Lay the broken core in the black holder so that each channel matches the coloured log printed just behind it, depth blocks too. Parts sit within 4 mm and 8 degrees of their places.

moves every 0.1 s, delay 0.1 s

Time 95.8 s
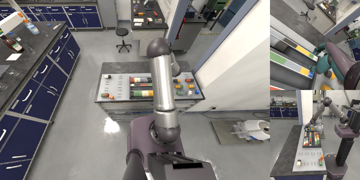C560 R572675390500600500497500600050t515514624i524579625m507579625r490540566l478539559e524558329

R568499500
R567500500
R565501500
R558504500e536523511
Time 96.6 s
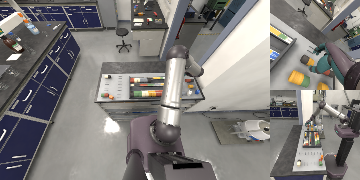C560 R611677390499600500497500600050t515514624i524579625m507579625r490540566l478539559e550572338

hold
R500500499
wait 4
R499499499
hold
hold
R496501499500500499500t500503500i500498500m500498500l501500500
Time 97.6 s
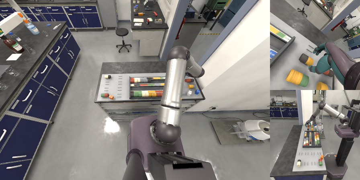C560 R612678390500600500497500600050t515514624i524579625m507579625r490540566l478539559e552573338

R493505500500499499500t500511499i500495499m500495499r500500498l501500499
R490511500t500504500i500498500m500498500r499500500l501500500
R490518500t500511498i500494499m499494499r500500498l500501498
R493522500500499500500t500496500i500501500m500501500r500500501l500500501
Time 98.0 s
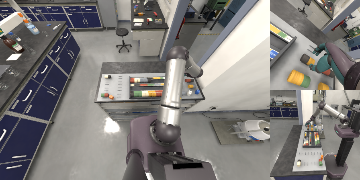C560 R611680391501600500497500600039t515521624i524575625m507576625r490540565l479539559e551573339

R497523499
R500517499
R500511499
R500505499
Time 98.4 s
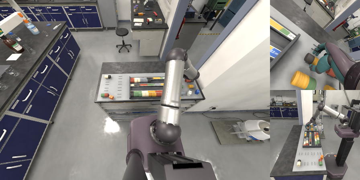C560 R609687391501600500496500600043t515518624i524576625m507576625r490540566l479539560e552578340

hold
R500500499
hold
hold
Rt500512500i500489500m500489500
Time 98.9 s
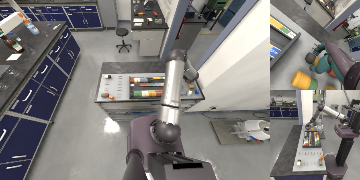C560 R609689391501600500496500600044t515518624i524576625m507577625r490540566l479539560e552579341

hold
Rt500510500i500490500m500489500
Rt500506498i499500499m499501499r500500499l500500499
Rt502518495i499495498m499496497r500500497l500500498
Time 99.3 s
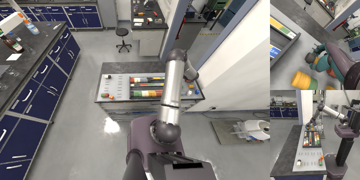C560 R609689391501600500496500600031t515523625i524569626m507569626r490540566l479539560e552578341

Rt503529490i498489497m499490495l501500497
R500498499i499487496m500488495r500500497
R499496499t502528491i498483496m500484495r500500497l501501497
R499490499r500500497
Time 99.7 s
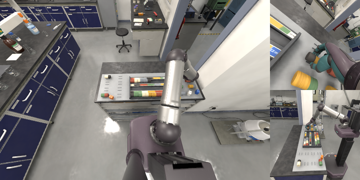C560 R609689391501600500496500600029t516526624i524571625m506570625r490540563l479539557e552579341

R499482499501500501500t502528490m499485495r500500497l500500498
R496468499t503529490r500501497l500500498
R490458499
R476463499r500501498l500501498
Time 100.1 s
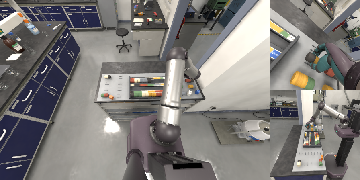C560 R608682391500600501496499600029t515525624i523570625m506570625r490541559l479540554e551575339

R464475498
R451489498r500501498
R444495498
R439498498r499501499l500501499
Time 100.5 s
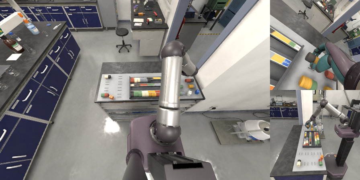C560 R595674390500600501496499600029t515525624i523570625m506570625r490542557l478541552e542565335

R438499497e460485487
R438499497
R438499497
R439499497
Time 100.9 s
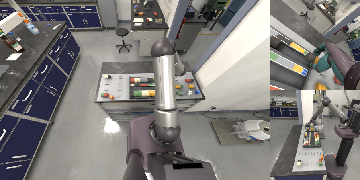C560 R574673390500600501496499600029t515525624i523570625m506570625r490542556l478541551e529559330

R441500497
R449503498e471495488
R459506498
R473506498
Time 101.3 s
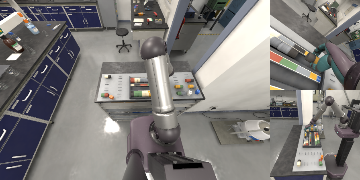C560 R554674389500600501496499600029t515525624i523570625m506570625r490542556l478541551e518555325

R485504499
hold
R499500499
hold
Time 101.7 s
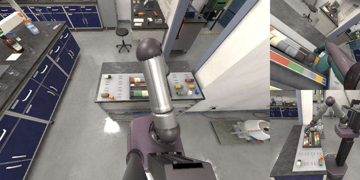C560 R548676389500600501496499600029t515525624i523570625m506570625r490542556l478541551e513555324

hold
hold
hold
R502499499
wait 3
R501502499t502529490r500501499
R500506498499501500500
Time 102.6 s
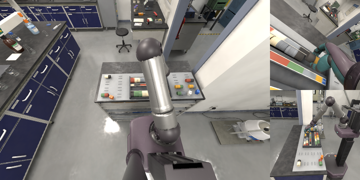C560 R549676389500600501496499600029t515525624i523570625m506570625r490542556l478541551e513556324

R500513498
R500518499
R500520499
R500518499
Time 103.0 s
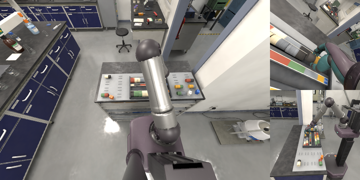C560 R549680389500600499497500600029t515525624i523569625m506570625r490543556l478542551e513558326

R499514499
R498509499501500500500
R498505499
R499502499
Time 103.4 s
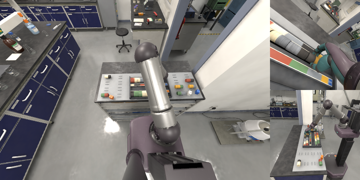C560 R548686389500600500497500600029t515525624i523569625m506570625r490543556l478542551e511563329

R499501499
hold
hold
hold
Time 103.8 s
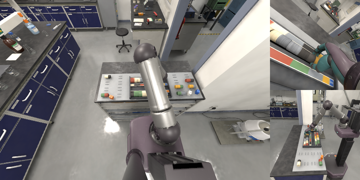C560 R547686389500600500497500600029t514525624i523569625m506570625r490543556l478542551e511564330

hold
Rt502521494i499489497m500490497
Rt500506499i500497499m500497499
Rt500499500i500501500m500501500
R501498499t500497500i500503500m500503500
R501493499t500494500i500505500m500505500r500500501e499496497
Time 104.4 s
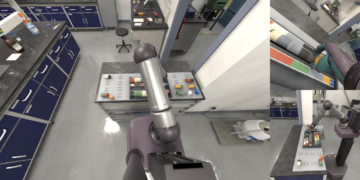C560 R547686389500600500497500600033t514523624i523571625m506571625r490543556l478542551e511564330

R502485498t501490500i500509500m500510500r500499502l501498503e501490493
R507474497t501493500i500506500m500506500r500498506l501498506
R515467495r500499504
R530473492r500497504l500500502
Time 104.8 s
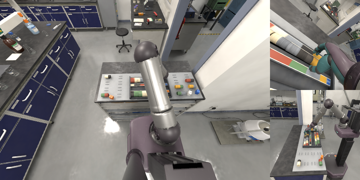C560 R549681388500600500497500600050t515515624i523579625m506580625r490541560l479539555e511561327

R543484488r500498503l500500502
R554494486r500499503e528501509
R561498484500499500500t500501500e531507513
R564499483r500500502l500500502e534509515
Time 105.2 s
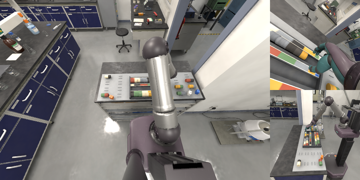C560 R563675385500600500497500600050t515514624i523579625m506579625r490539564l478539558e520556326

R565499482r500501502
R565499482
R565500482l501500500
R564500482
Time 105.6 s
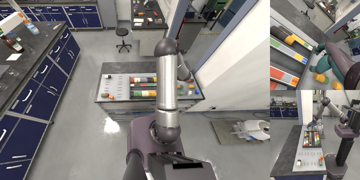C560 R586675379500600500496500600049t515515624i523579625m506579625r490540566l478539560e532559331

R562501482
R554503485
R544506487
R529506491
